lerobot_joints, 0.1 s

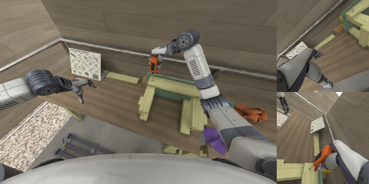R joints 54 23 -28 98 58 -88 -6, 605 -96 439, 9 11 -99, 66 73 14, 37, tips 10 16 128, 20 69 129, -4 69 136, -10 43 56, -22 42 51. L joints 75 83 -81 132 61 -57 42, 446 292 355, 0 0 -100, -97 25 0, 96, tips 15 12 123, 21 -106 124, 4 -107 125, -13 -107 121, -28 -104 102. Torso joints 841. Base. Head 0 52. Camera 121 1 786, 62 0 -79, 0 -100 0
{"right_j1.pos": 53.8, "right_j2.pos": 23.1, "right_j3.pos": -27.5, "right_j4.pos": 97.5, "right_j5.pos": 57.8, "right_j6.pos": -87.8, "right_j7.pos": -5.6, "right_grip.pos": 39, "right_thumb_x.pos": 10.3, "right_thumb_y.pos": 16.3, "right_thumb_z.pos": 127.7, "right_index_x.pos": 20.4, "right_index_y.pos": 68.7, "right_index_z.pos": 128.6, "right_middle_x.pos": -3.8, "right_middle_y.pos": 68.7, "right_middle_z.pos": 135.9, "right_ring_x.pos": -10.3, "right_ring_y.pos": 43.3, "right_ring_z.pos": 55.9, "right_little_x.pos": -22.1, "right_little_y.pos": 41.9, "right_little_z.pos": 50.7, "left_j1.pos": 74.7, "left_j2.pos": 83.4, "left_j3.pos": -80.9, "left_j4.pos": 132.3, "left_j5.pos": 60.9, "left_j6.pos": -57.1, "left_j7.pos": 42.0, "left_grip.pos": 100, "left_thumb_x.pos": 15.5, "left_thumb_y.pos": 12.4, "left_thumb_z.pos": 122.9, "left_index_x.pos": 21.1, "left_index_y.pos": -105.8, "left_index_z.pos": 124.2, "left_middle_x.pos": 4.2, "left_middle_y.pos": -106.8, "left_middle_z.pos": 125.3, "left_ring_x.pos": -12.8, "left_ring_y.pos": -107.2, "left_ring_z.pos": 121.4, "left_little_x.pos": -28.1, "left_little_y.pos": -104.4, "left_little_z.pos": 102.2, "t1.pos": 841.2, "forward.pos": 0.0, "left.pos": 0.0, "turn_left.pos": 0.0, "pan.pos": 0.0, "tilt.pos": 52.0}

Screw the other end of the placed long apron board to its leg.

{"right_j1.pos": 52.6, "right_j2.pos": 23.1, "right_j3.pos": -27.8, "right_j4.pos": 96.6, "right_j5.pos": 57.2, "right_j6.pos": -86.8, "right_j7.pos": -5.9, "right_grip.pos": 23, "right_thumb_x.pos": 12.5, "right_thumb_y.pos": 33.0, "right_thumb_z.pos": 126.7, "right_index_x.pos": 20.0, "right_index_y.pos": 61.4, "right_index_z.pos": 127.5, "right_middle_x.pos": -1.0, "right_middle_y.pos": 56.1, "right_middle_z.pos": 133.4, "right_ring_x.pos": -10.4, "right_ring_y.pos": 43.4, "right_ring_z.pos": 55.9, "right_little_x.pos": -21.4, "right_little_y.pos": 41.2, "right_little_z.pos": 50.9, "left_j1.pos": 74.8, "left_j2.pos": 82.7, "left_j3.pos": -80.9, "left_j4.pos": 131.7, "left_j5.pos": 61.1, "left_j6.pos": -57.4, "left_j7.pos": 41.8, "left_grip.pos": 99, "left_thumb_x.pos": 15.0, "left_thumb_y.pos": 13.0, "left_thumb_z.pos": 122.2, "left_index_x.pos": 21.0, "left_index_y.pos": -105.9, "left_index_z.pos": 124.1, "left_middle_x.pos": 4.1, "left_middle_y.pos": -107.1, "left_middle_z.pos": 125.0, "left_ring_x.pos": -12.8, "left_ring_y.pos": -107.2, "left_ring_z.pos": 121.5, "left_little_x.pos": -28.0, "left_little_y.pos": -104.7, "left_little_z.pos": 101.9, "t1.pos": 840.5, "forward.pos": 0.1, "left.pos": 0.2, "turn_left.pos": 0.0, "pan.pos": -0.2, "tilt.pos": 52.0}
